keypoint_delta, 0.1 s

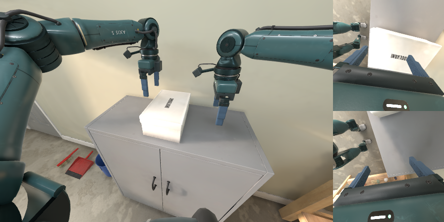R 183 225 328, 6 100 -3, 28 1 96, 110. L -65 193 465, -1 100 1, 29 0 96, 110. Camera 423, 0 56 83, 100 0 0

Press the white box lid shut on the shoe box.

done
